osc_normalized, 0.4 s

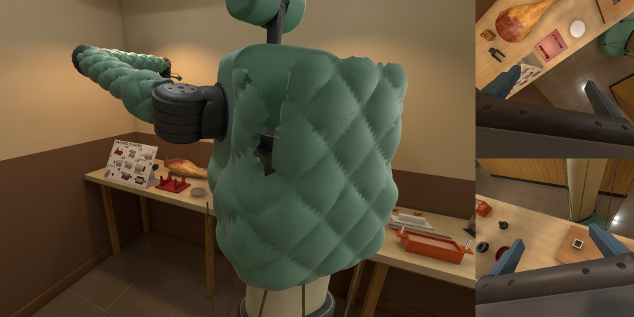R 460 -396 259, -80 17 -58, 20 98 0, 110. L 947 183 587, 0 -8 -100, -100 7 0, 110. Base. Camera -483 321 695, 87 -37 -32, -38 -92 3

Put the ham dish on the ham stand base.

[-0.002, 0.001, 0.001, 0.000, 0.000, 0.000, -1.00, -0.003, 0.001, 0.002, 0.000, 0.000, 0.000, -1.00, 0.255, 0.335, -0.040]
